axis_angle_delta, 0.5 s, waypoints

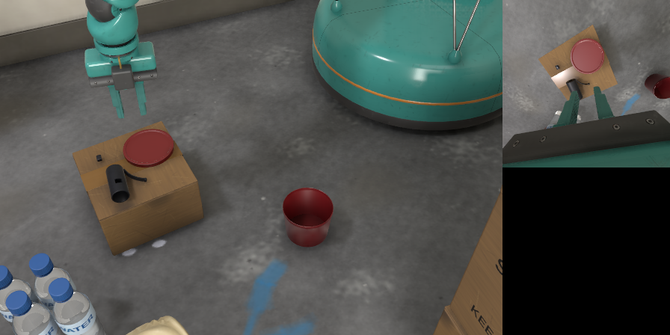R 686 -380 273, 2 -4 -100, -62 79 -4, 28. Camera 1248 164 908, -60 -33 -73, -44 90 -5

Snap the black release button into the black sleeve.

position: 2.3 -10.5 0.4; rotation: 0.01 -0.04 1.00 6.4
